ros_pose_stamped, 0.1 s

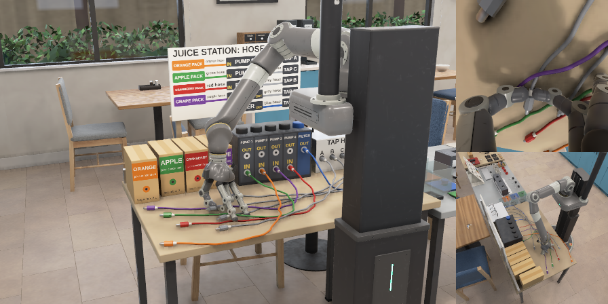R 393 336 807, -11 8 -99, -86 -52 5, 5, tips 0 -18 157, 30 113 167, 0 10 158, -30 110 169. Base. Camera -1181 764 1508, 92 -28 -29, -30 -96 -2
pose: {position: {x: 0.3933, y: 0.3362, z: 0.8066}, orientation: {x: -0.868, y: 0.492, z: 0.067, w: 0.010}}
gripper: {position: 0.0049}
thumb: {thumb_x: 0.0000, thumb_y: -0.0179, thumb_z: 0.1565}
index: {index_x: 0.0303, index_y: 0.1130, index_z: 0.1667}
middle: {middle_x: 0.0000, middle_y: 0.0102, middle_z: 0.1582}
ring: {ring_x: -0.0303, ring_y: 0.1101, ring_z: 0.1686}
base: {forward: 0.0000, left: 0.0000, turn_left: 0.000}

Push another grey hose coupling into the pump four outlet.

pose: {position: {x: 0.3925, y: 0.3352, z: 0.8009}, orientation: {x: -0.867, y: 0.494, z: 0.066, w: 0.013}}
gripper: {position: 0.0000}
thumb: {thumb_x: 0.0000, thumb_y: -0.0005, thumb_z: 0.1472}
index: {index_x: 0.0303, index_y: 0.1053, index_z: 0.1712}
middle: {middle_x: 0.0000, middle_y: -0.0137, middle_z: 0.1420}
ring: {ring_x: -0.0303, ring_y: 0.1034, ring_z: 0.1724}
base: {forward: 0.0001, left: 0.0000, turn_left: 0.000}
